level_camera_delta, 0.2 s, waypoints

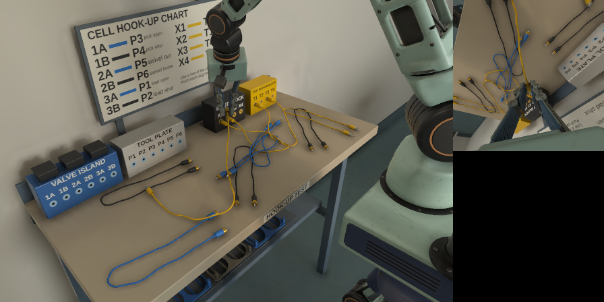R -15 438 882, -3 94 33, -100 0 -8, 13. Base. Camera 620, -2 55 83, 100 4 0

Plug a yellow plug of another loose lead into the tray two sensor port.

R535499553500483500487 B500500500
